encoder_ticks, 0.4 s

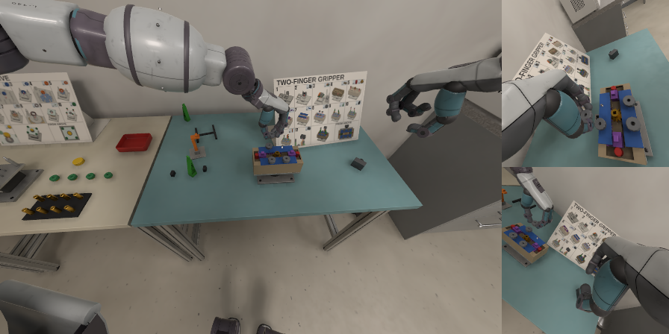R joints 124 77 -84 125 84 -67 25, 614 -298 300, 0 0 -100, 90 43 0, 13, tips 24 34 133, 26 82 135, 9 54 93. L joints 133 41 -115 111 84 -39 24, 695 28 166, -1 0 -100, -64 77 1, 17, tips 22 -37 153, 34 -75 155, 9 -74 155. Torso joints 459. Base. Head 11 51. Camera 202 14 561, 62 12 -77, 18 -98 0
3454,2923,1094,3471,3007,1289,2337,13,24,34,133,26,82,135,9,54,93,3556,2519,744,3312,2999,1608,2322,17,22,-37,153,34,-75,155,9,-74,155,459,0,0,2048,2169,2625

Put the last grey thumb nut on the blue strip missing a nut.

3458,2923,1097,3471,3009,1286,2337,14,24,34,133,25,82,135,9,54,93,3546,2465,740,3326,2882,1600,2496,2,23,-51,149,33,-68,153,8,-67,152,456,0,0,2048,2169,2625
